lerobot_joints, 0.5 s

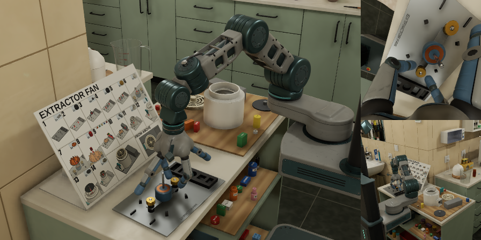R joints 12 -82 43 76 0 61 90, 380 412 50, 0 0 -100, 94 -33 0, 35, tips 0 -27 158, 125 0 137, 0 26 158, -126 0 136. Torso joints 521. Base. Camera -175 1287 797, 46 -75 -47, -86 -51 -1
{"j1.pos": 11.8, "j2.pos": -82.2, "j3.pos": 43.0, "j4.pos": 76.1, "j5.pos": -0.3, "j6.pos": 60.9, "j7.pos": 90.0, "grip.pos": 22, "thumb_x.pos": 0.0, "thumb_y.pos": -27.3, "thumb_z.pos": 157.9, "index_x.pos": 125.1, "index_y.pos": 0.0, "index_z.pos": 136.9, "middle_x.pos": 0.0, "middle_y.pos": 26.4, "middle_z.pos": 157.8, "ring_x.pos": -125.8, "ring_y.pos": 0.0, "ring_z.pos": 136.3, "t1.pos": 520.6, "forward.pos": 0.0, "left.pos": 0.0, "turn_left.pos": 0.0}

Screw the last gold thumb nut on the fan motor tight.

{"j1.pos": 11.6, "j2.pos": -82.0, "j3.pos": 42.8, "j4.pos": 76.5, "j5.pos": -0.2, "j6.pos": 60.9, "j7.pos": 34.9, "grip.pos": 21, "thumb_x.pos": 0.0, "thumb_y.pos": -26.2, "thumb_z.pos": 157.9, "index_x.pos": 124.5, "index_y.pos": 0.0, "index_z.pos": 137.5, "middle_x.pos": 0.0, "middle_y.pos": 26.0, "middle_z.pos": 158.0, "ring_x.pos": -124.2, "ring_y.pos": 0.0, "ring_z.pos": 137.9, "t1.pos": 520.0, "forward.pos": 0.0, "left.pos": 0.0, "turn_left.pos": 0.0}
